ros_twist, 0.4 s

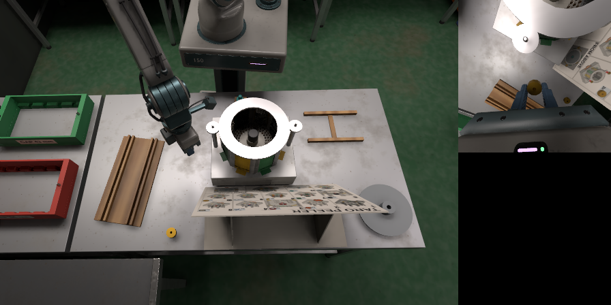R 503 -47 177, 0 0 -100, 76 65 0, 29. Base. Camera 826 125 848, -42 -7 -90, -11 99 -3

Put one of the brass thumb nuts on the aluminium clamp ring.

twist: {linear: {x: -0.093, y: 0.098, z: 0.143}, angular: {x: 0.00, y: 0.01, z: 1.81}}
gripper: {position: 0.000}
cmd_vel: {linear: {x: 0.000, y: 0.000}, angular: {z: 0.000}}
